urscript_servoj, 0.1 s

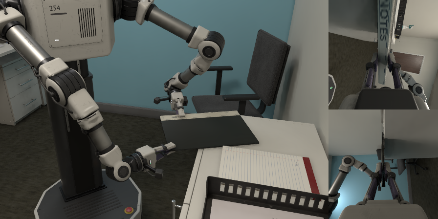R joints 62 -22 38 98 -76 -67, 481 207 4, -11 99 0, 0 0 -100, 6. L joints 64 43 113 111 -109 -121, 314 365 12, 90 -36 -25, 24 -9 97, 25. Torso joints 746. Camera 1264 -287 623, -77 46 -45, 51 86 1
servoj([1.0902, -0.3813, 0.6698, 1.7084, -1.3234, -1.1621]) # right
rq_move(240) # right
servoj([1.1227, 0.7444, 1.9662, 1.9366, -1.8943, -2.1103]) # left
rq_move(189) # left
set_torso([0.746])

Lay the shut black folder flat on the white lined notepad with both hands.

servoj([1.1106, -0.3835, 0.7000, 1.7164, -1.3304, -1.1770]) # right
rq_move(254) # right
servoj([1.1347, 0.7547, 1.9842, 1.9324, -1.8814, -2.1300]) # left
rq_move(255) # left
